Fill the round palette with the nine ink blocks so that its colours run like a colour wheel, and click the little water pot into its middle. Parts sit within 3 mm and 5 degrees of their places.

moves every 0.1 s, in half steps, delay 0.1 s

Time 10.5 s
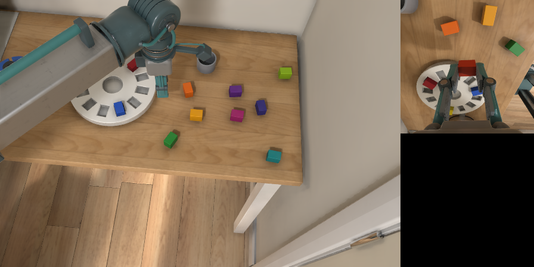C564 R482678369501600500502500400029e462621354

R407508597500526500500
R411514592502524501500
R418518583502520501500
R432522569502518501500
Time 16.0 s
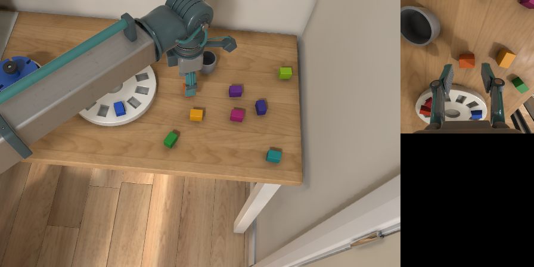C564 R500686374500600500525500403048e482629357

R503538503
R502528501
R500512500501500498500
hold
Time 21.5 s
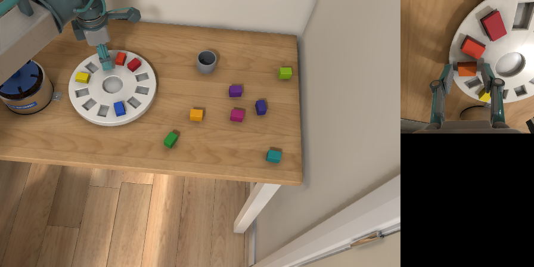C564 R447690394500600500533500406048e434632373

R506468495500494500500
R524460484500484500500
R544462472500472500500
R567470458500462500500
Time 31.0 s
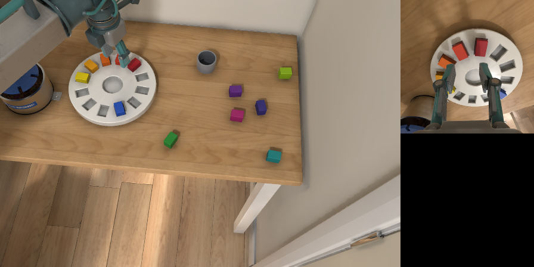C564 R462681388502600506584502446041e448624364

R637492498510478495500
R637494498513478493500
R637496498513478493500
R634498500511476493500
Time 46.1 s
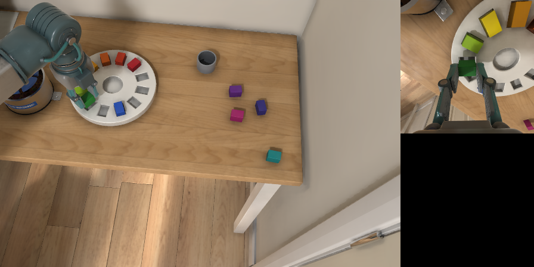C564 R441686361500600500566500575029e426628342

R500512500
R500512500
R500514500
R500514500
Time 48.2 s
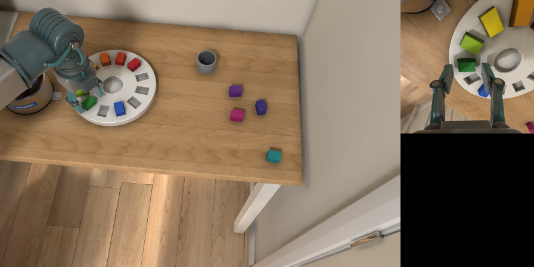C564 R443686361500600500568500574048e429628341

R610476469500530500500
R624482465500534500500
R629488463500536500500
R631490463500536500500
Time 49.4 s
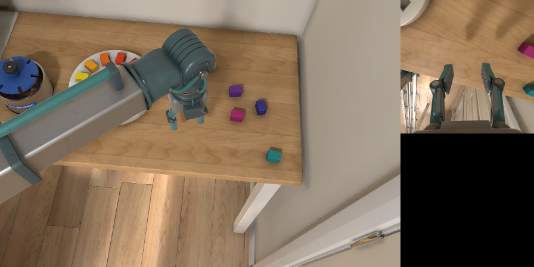C564 R506680343500600500597500523048e488624328

R633506462500536500500
R631508461500536500500
R631510461500536500500
R626514464500536500500
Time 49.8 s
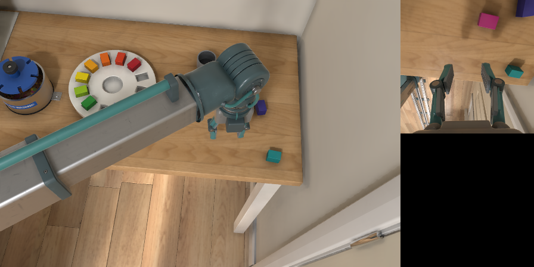C564 R525681337500600500600500504048e504625324

R614518469500532500500
R594520473500528500500
R571518480499520497500
R547514485499514497500
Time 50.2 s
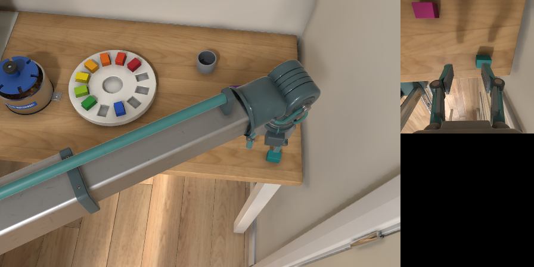C564 R545684332499600500599501485048e523627320

R525508493
hold
hold
R500500500
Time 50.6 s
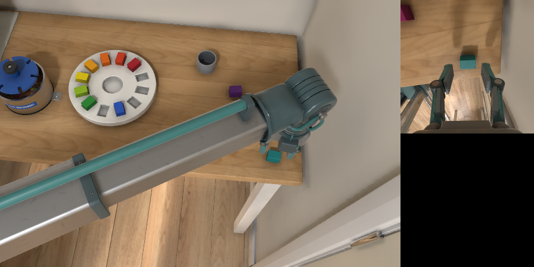C564 R551686330500600500598500479048e528629319

hold
R500504500
R500520500
R498538499500498500500
R500538500
R500528500
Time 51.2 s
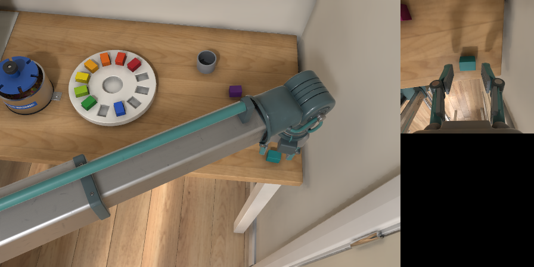C564 R551689330500600500598500480048e528633319

hold
hold
hold
R500500500502500501472
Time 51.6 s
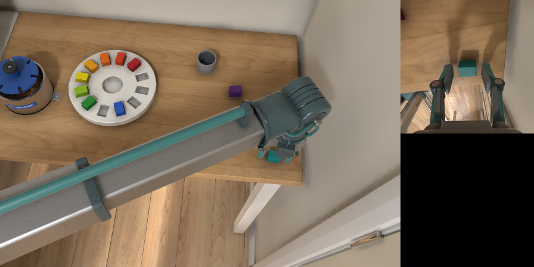C564 R551692330500600500598500480048e528634319

hold
hold
hold
hold
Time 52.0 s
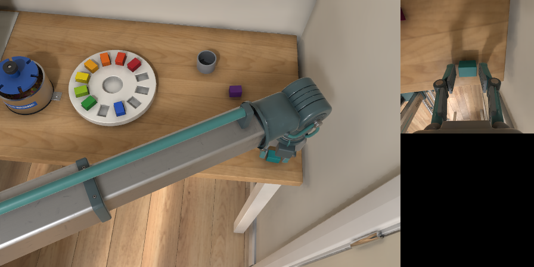C564 R551692330500600501598500480029e528634318

hold
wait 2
R496492499498502499500
R491478501498508499500
R475464505500516500500
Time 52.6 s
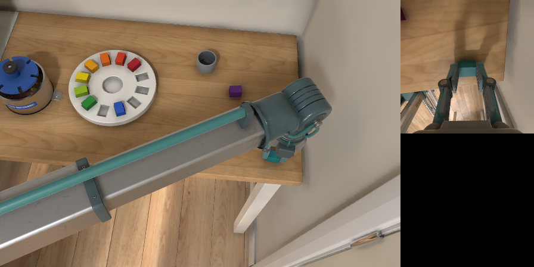C564 R551692330500600501598500480029e528634318

R454456513500526500500
R431456519500534500500
R413458525500540500500
R401464528499544502500
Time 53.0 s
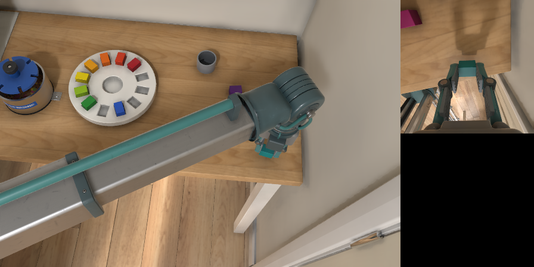C564 R543684332500600500594500465029e518627321

R395472528499546502500
R391480529500548500500
R391484529500548500500
R389486528502548501500
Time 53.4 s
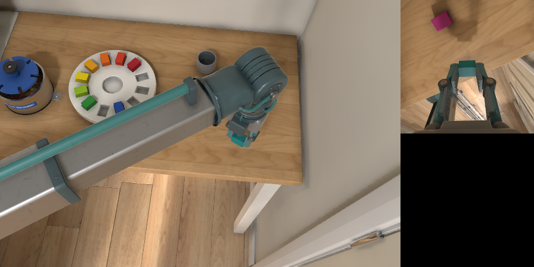C564 R527680336500600500583500444029e506623324

R391490529502548501500
R388492530500548500500
R388494530500546500500
R388496530499546502500
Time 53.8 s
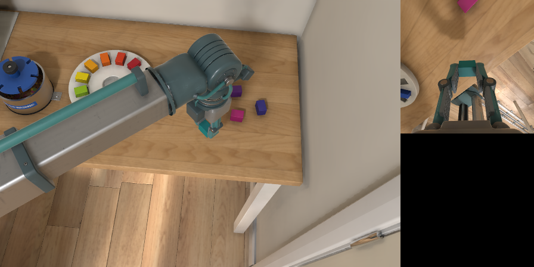C564 R506678342501600500561500421029e483622328

R389500528499546502500
R389502528501548503500
R389504528500548500500
R389504528500548500500
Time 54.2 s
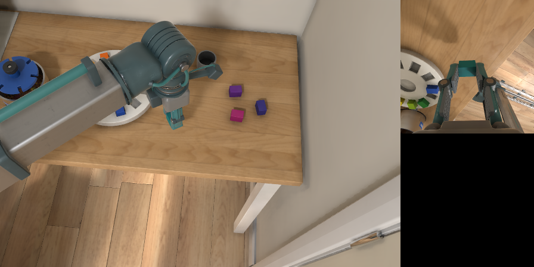C564 R488678347500600500537500407029e466622331

R388506530500548500500
R390508531502548501500
R391512529502548501500
R395514528500544500500
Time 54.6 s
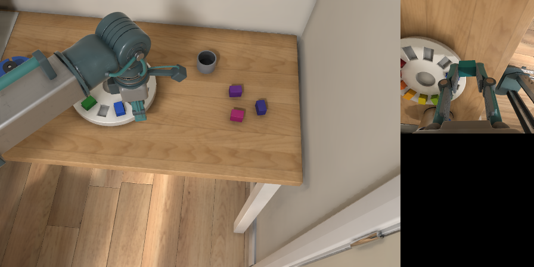C564 R469679352501600500510500401029e448623335

R404516525499540502500
R420518521499534502500
R440518517502528501500
R461514511502518501500
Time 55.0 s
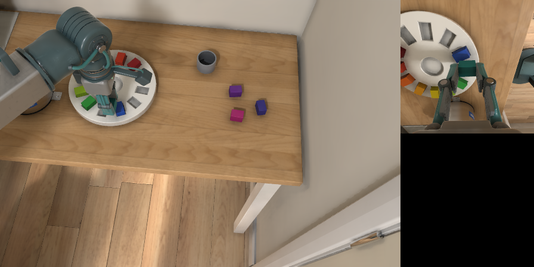C564 R453682356500600500487500401029e436625338

R479508506500510500500
hold
R498502499
hold
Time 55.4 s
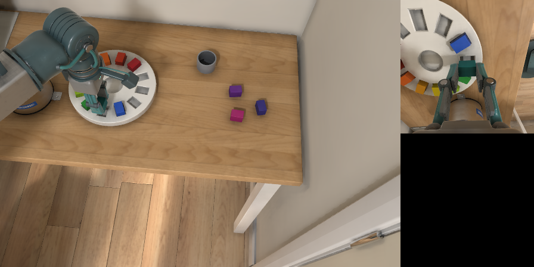C564 R450683357500600500481500402029e433626338

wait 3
R500502500
R499506502
R499510502
R499512502
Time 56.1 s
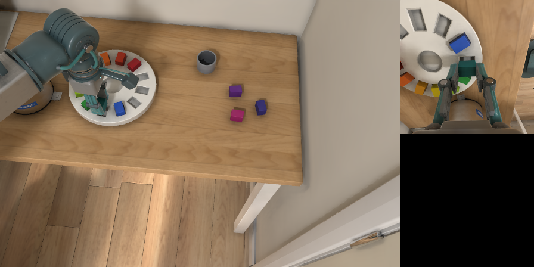C564 R450684357500600500481500402029e433627338

R499512502
R499512502
R500512500
R500514500
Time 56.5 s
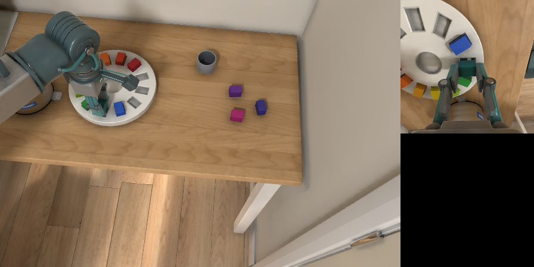C564 R450686357500600500481500402029e433629338

R500514500
R500514500
R500512500
R500514500
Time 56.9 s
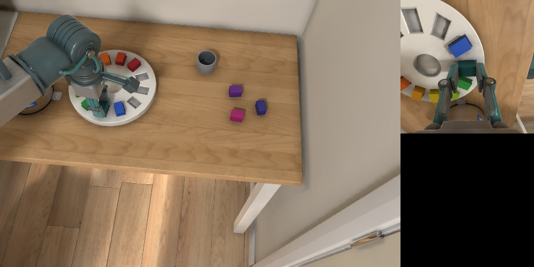C564 R450688357501600500481500402029e433631338

R500512500
hold
hold
hold
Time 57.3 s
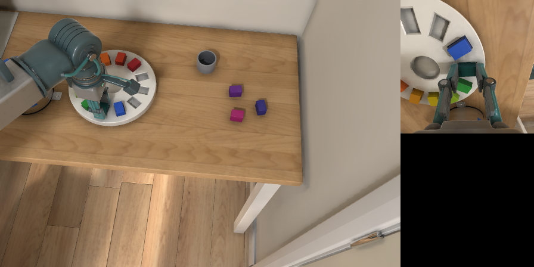C564 R450690357500600500481500402029e433632338

R500500500500500500519
hold
hold
hold
hold
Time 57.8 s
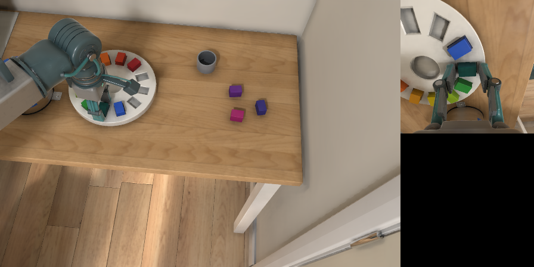C564 R450690357500600500481500402048e433632338

hold
R502490501
R506474502
R527460502500496500500
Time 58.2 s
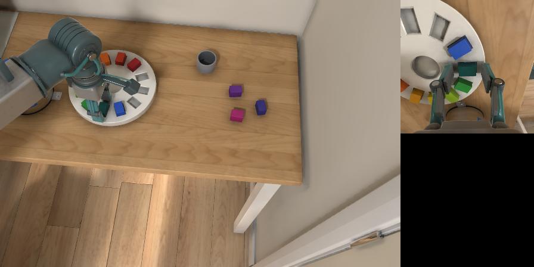C564 R450688357500600500481500402048e434631338

R558460503500494500500
R595466504500490500500
R622474506500488500500
R636482507500486500500
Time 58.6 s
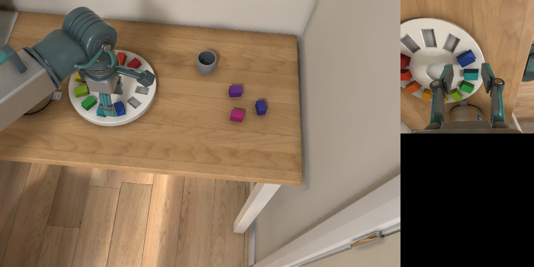C564 R463682358500600500486500401048e446625340

R642488507500484500500
R644492507500484500500
R644494507500484500500
R644496507500486500500
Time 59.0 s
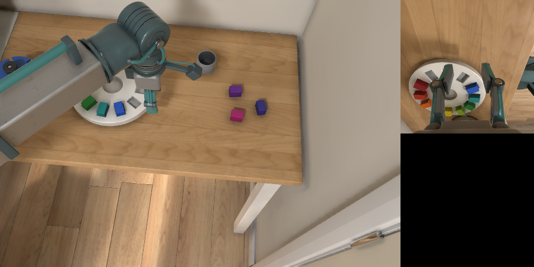C564 R487681359500600500495500400048e468624342

R646498508500486500500
R644502509500486500500
R644504507500486500500
R644508507501484498500
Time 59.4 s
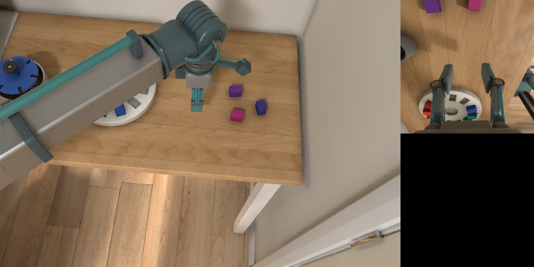C564 R511681360499600500503500400048e492624345

R644510507501484498500
R638514507501486498500
R625516507500488500500
R603520505500490500500
